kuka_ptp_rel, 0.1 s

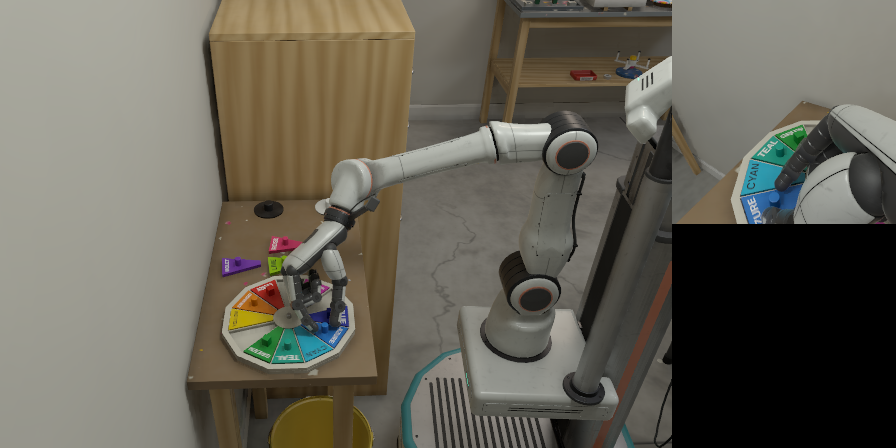R joints -2 -7 115 36 64 -50, 519 220 37, -23 55 -80, 93 37 -1, 9, tips 22 44 176, 23 87 178, 9 62 98, -14 58 87, -30 56 79. Torso joints 200. Camera 457 1069 881, 3 -81 -58, -100 -4 0

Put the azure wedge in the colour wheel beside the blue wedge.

GRIP(11.8)
SET_index({index_x -0.9, index_y -0.2, index_z -0.1})
SET_middle({middle_x 0.0, middle_y -1.0, middle_z 3.0})
SET_ring({ring_x 0.1, ring_y 0.1, ring_z 3.1})
SET_little({little_x 0.2, little_y 0.1, little_z 2.4})
